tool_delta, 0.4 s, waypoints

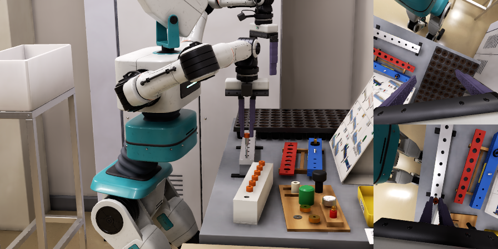R 171 480 1714, 0 100 0, 99 0 -13, 16. L 272 353 2125, 0 100 0, -38 0 92, 128. Base. Camera 615, -1 25 97, 100 3 0

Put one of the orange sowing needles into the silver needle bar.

R501501547500500500484 L500500500 B500500500
